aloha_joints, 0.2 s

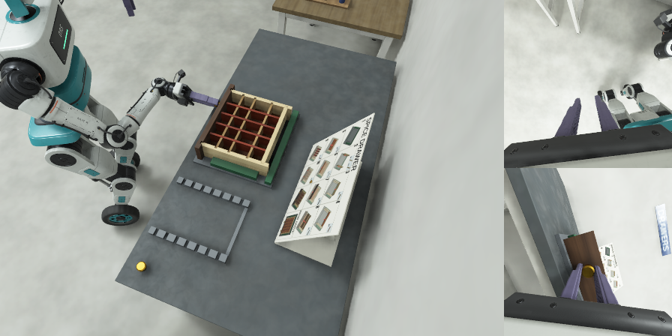R joints 35 7 -63 78 -56 -87 -155, 631 -149 51, 86 -50 0, -21 -36 91, 29. L joints -39 110 61 125 115 -97 47, 330 301 196, 0 0 -100, -9 -100 0, 34. Torso joints 354. Base. Camera 624 -1028 1021, 9 50 -86, 99 -17 0
[-0.673, 1.924, 1.063, 2.181, 2.004, -1.690, 0.825, 0.27, 0.610, 0.129, -1.099, 1.358, -0.980, -1.519, -2.700, 0.22, 0.354, 0.000, 0.000, 0.000]

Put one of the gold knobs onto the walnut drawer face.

[-0.673, 1.924, 1.063, 2.182, 2.004, -1.690, 0.826, 0.27, 0.609, 0.131, -1.099, 1.363, -0.980, -1.518, -2.701, 0.00, 0.354, 0.000, 0.000, 0.000]
